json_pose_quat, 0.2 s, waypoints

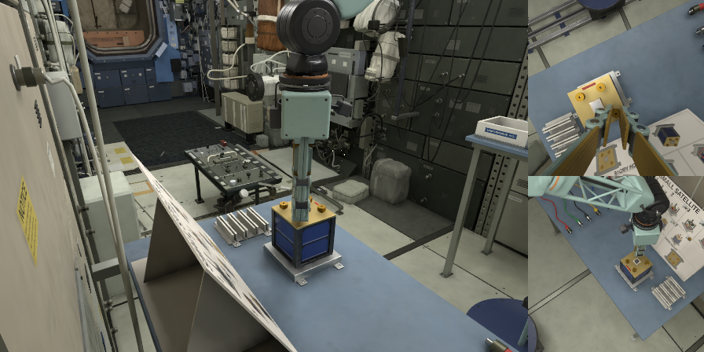R 896 -245 976, 0 0 -100, 54 84 0, 16. Camera 1262 250 1327, -45 -79 -42, -87 50 -1
{"arm": {"position": [0.896, -0.245, 0.976], "rotation": [0.001, 0.281, 0.960, 0.000], "gripper": 0.016}}

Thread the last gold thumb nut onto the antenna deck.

{"arm": {"position": [0.896, -0.245, 0.973], "gripper": 0.010}}
